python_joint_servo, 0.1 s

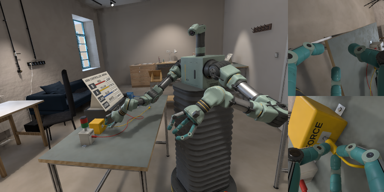R joints 52 -2 -45 57 17 -98 -80, 722 -107 51, 64 -39 -66, -56 34 -75, 10, tips 0 -19 146, 9 4 144, -9 4 144. L joints -11 62 22 129 79 -75 -141, 464 423 188, 78 -14 -62, 61 -10 79, 46, tips 0 31 147, 26 -15 146, -27 -15 146. Torso joints 421. Base. Camera 766 1011 546, -28 -92 -27, -95 31 -9
right.servo_j([0.911, -0.043, -0.787, 1.003, 0.301, -1.703, -1.400])
right.gripper.move(0.010)
right.move_thumb(0.000, -0.019, 0.146)
right.move_index(0.009, 0.004, 0.144)
right.move_middle(-0.009, 0.004, 0.144)
left.servo_j([-0.194, 1.079, 0.388, 2.251, 1.383, -1.316, -2.469])
left.gripper.move(0.046)
left.move_thumb(0.000, 0.031, 0.147)
left.move_index(0.026, -0.015, 0.146)
left.move_middle(-0.027, -0.015, 0.146)
torso.move(0.421)
base.move(0.000, 0.000, 0.000)

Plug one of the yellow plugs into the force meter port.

right.servo_j([0.952, -0.037, -0.799, 0.918, 0.301, -1.624, -1.429])
right.gripper.move(0.000)
right.move_thumb(0.000, -0.019, 0.147)
right.move_index(0.000, 0.001, 0.139)
right.move_middle(0.000, 0.001, 0.140)
left.servo_j([-0.181, 1.083, 0.372, 2.247, 1.378, -1.316, -2.464])
